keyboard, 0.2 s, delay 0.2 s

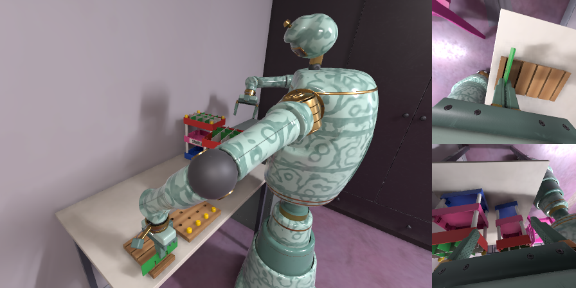R 189 375 1247, -22 87 -45, 90 0 -44, 110. L -154 617 472, 0 100 0, -79 0 62, 2. Base. Camera 679, 2 42 91, 100 -4 0

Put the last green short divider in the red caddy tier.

L> d8 r27 w34 e5 x2
